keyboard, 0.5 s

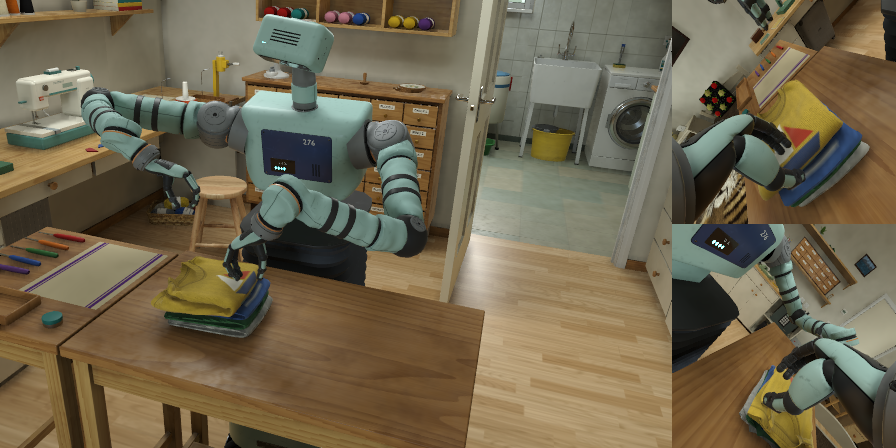R -319 497 1223, 25 97 -6, 94 -26 -22, 30, tips 13 18 104, 18 61 105, 3 60 105. L -150 579 1049, 9 100 -2, 97 -9 -22, 32, tips 13 -17 105, 18 -62 105, 3 -62 105. Base. Camera 689, 2 40 92, 100 -5 0

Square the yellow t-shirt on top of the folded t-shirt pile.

L> a1 f28
